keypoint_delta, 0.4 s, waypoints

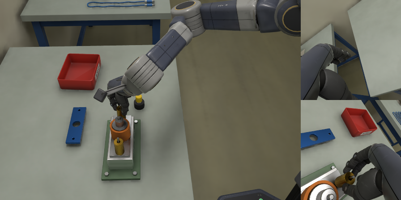R -93 643 598, -1 100 0, -54 0 84, 15, tips 13 30 124, 25 60 125, 6 61 124, -10 43 56, -22 42 51. L 115 484 78, 0 100 0, 98 0 18, 96, tips 15 12 123, 21 -106 124, 4 -106 125, -13 -107 122, -28 -104 102. Base. Camera 760, -1 71 70, 100 1 0

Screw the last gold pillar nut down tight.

R500500500478500510525500490t504515496i498494498m500493497r500500500l500500500 L500500500500500500500500500 B500500500
